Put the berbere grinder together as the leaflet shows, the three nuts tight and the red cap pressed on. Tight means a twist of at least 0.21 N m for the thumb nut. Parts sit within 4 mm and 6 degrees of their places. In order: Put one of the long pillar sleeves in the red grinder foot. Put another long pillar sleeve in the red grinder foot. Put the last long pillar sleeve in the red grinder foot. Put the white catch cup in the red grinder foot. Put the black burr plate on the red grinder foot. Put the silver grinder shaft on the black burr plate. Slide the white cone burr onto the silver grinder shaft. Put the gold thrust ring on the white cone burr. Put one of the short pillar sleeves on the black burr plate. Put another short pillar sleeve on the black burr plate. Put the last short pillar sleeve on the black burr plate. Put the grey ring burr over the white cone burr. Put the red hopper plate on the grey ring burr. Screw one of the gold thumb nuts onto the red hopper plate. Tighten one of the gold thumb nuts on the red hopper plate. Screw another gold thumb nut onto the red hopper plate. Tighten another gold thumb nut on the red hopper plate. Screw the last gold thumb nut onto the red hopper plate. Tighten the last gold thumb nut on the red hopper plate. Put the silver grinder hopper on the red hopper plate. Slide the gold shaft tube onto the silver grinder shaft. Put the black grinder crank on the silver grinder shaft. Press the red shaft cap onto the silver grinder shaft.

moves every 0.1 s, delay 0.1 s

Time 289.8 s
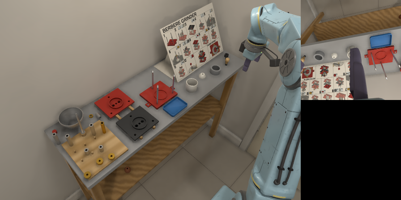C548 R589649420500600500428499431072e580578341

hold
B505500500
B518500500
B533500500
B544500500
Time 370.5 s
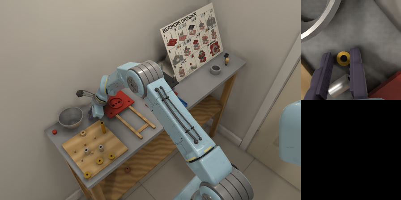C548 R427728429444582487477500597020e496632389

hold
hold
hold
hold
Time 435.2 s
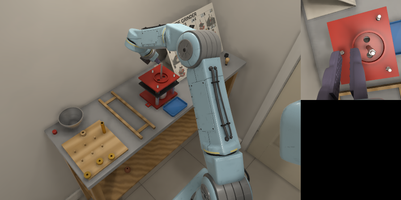C548 R509674464542582538565501424013e533600385

R475510457496515505500e489495492
R475516456496516506500
R475518455496516506500
R474518456496515507522
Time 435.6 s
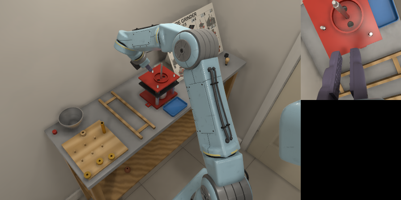C548 R499676447542588524548501413013e529597381

R474519456497515507500
R474519456497516507500
R473520455497516507500
R474520457498515507500e494501499
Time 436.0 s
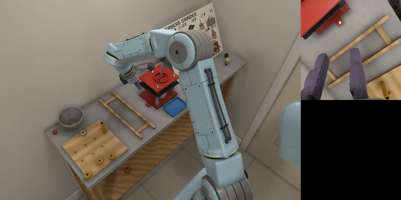C548 R488684427537592511527501404035e525596378

R473520457499515508500e494502499
R473520457499515508500e492501498
R473520456499515508500e490502497
R474519458500515507500e489502497
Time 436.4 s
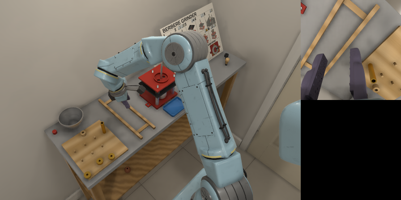C548 R476693408528596502504501400035e522596377

R475520459500515507500e487503496
R473521458500515508500
R474521459501515507500
R474522459502515507500
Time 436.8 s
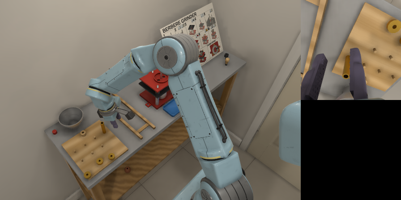C548 R463703387516599496478500402035e513598374

R474522459502515507500
R475522461502515507500
R478520466502513506500
R481519470502511505500
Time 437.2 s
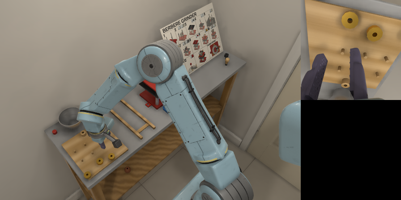C548 R454711372506600497459500409035e505600370

R487516479502508504500
R492512488501505502500
R496506494
hold
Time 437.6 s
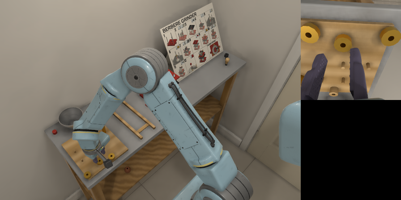C548 R447719362501600499448500415035e495602363

hold
hold
R501507500
R501513500e494508504
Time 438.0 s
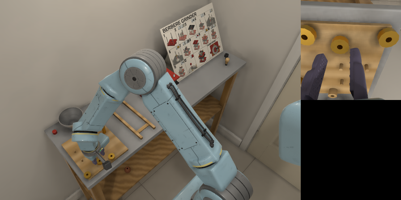C548 R447719361501600499448500415035e495602363

R501514501e494508505
R501510502e496506503
R501506502e498503501
Re499501500
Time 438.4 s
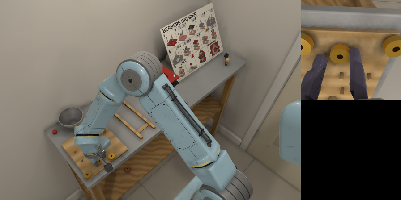C548 R448724362501600499448500415035e493605365

hold
R500500499500500500465
hold
hold
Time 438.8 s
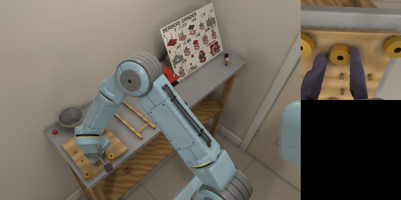C548 R448725362501600499448500415031e493605365

hold
hold
hold
hold
